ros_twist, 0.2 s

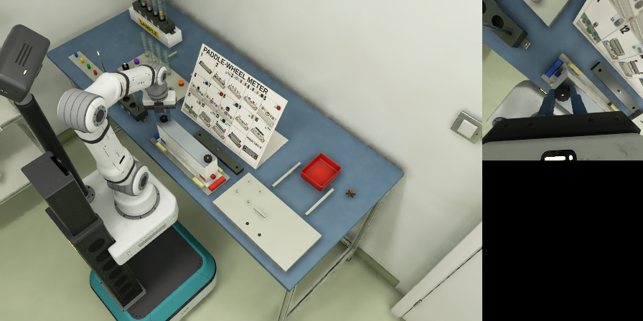R 304 116 121, 0 0 -100, 75 -66 0, 29. Base. Camera -207 -819 1356, 39 40 -83, 72 -69 0

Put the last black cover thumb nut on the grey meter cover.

twist: {linear: {x: 0.000, y: 0.000, z: 0.000}, angular: {x: 0.00, y: 0.00, z: -0.02}}
gripper: {position: 0.044}
cmd_vel: {linear: {x: 0.000, y: 0.000}, angular: {z: 0.00}}
